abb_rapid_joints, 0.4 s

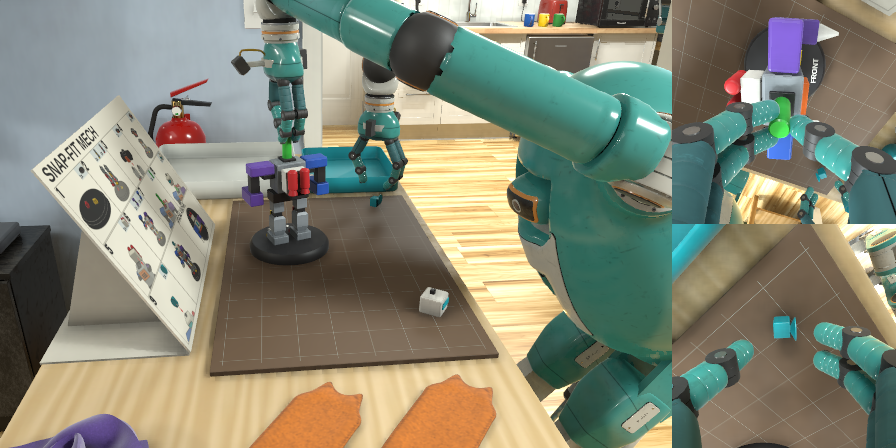R joints 111 87 -72 131 -77 87 101, 396 -226 901, 0 0 -100, -85 52 0, 44, tips 0 -31 146, 12 30 146, -12 30 146. L joints 140 26 -81 47 -69 104 -11, 572 -29 1052, -3 1 -100, 44 -90 -2, 6, tips 0 12 146, 12 -11 146, -12 -11 147. Torso joints 377. Base. Camera 512 914 1302, -2 -91 -41, -100 2 1
T_ROB_R: MoveAbsJ [110.8,86.6,-72.0,130.8,-77.3,86.5,101.3], vmax, fine, tool0;
T_ROB_R: g_MoveTo 44.0;
T_ROB_R: Set_thumb [0.0,-31.4,145.7];
T_ROB_R: Set_index [11.5,29.7,146.4];
T_ROB_R: Set_middle [-11.5,29.7,146.4];
T_ROB_L: MoveAbsJ [139.5,26.4,-81.2,46.7,-69.3,104.2,-11.1], vmax, fine, tool0;
T_ROB_L: g_MoveTo 6.1;
T_ROB_L: Set_thumb [0.0,11.8,145.9];
T_ROB_L: Set_index [11.5,-11.4,146.1];
T_ROB_L: Set_middle [-11.5,-11.3,147.0];
Set_torso [377.4];
Set_base [0.0,0.0,0.0];

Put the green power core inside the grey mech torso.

T_ROB_R: Set_thumb [0.0,-31.1,145.7];
T_ROB_R: Set_index [11.5,29.8,146.3];
T_ROB_R: Set_middle [-11.5,29.8,146.3];
T_ROB_L: MoveAbsJ [139.3,26.5,-81.2,47.1,-69.4,104.0,-10.9], vmax, fine, tool0;
T_ROB_L: g_MoveTo 0.0;
T_ROB_L: Set_thumb [0.0,6.8,144.7];
T_ROB_L: Set_index [11.5,-8.0,144.9];
T_ROB_L: Set_middle [-11.5,-7.0,145.6];
